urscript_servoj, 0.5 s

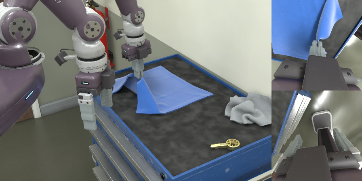R joints -42 29 2 112 0 36 42, 344 64 225, 0 0 -100, 0 -100 0, 94. L joints 53 38 24 94 1 21 -92, 301 512 101, 2 2 -100, -62 -78 -3, 3. Torso joints 930. Camera 685 -619 708, -29 82 -49, 95 30 -6
servoj([-0.7251, 0.5142, 0.0433, 1.9566, 0.0004, 0.6281, 0.7248]) # right
rq_move(0) # right
servoj([0.9328, 0.6694, 0.4206, 1.6492, 0.0121, 0.3663, -1.6115]) # left
rq_move(246) # left
set_torso([0.930])

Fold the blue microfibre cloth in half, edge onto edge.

servoj([-0.7257, 0.5159, 0.0429, 1.9545, 0.0003, 0.6294, 0.7255]) # right
servoj([0.9211, 0.8356, 0.2727, 1.3585, 0.0041, 0.5939, -1.5922]) # left
rq_move(251) # left
